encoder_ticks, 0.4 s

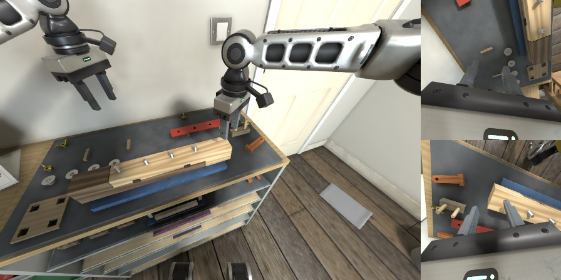R joints 105 23 -100 93 104 -85 14, 446 -59 141, -1 0 -100, -81 59 1, 52. L joints 101 52 -82 86 96 -107 -70, 481 302 220, 0 0 -100, -97 26 0, 48. Torso joints 405. Base. Head 0 45. Camera 121 0 421, 71 0 -71, 0 -100 0
3245,2307,908,3105,3232,1078,2213,52,3197,2636,1120,3022,3137,825,1253,48,405,0,0,2048,2047,2560

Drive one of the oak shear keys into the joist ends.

3215,2390,922,3109,3197,1057,1647,52,3198,2636,1120,3020,3137,823,1253,48,405,0,0,2048,2047,2560
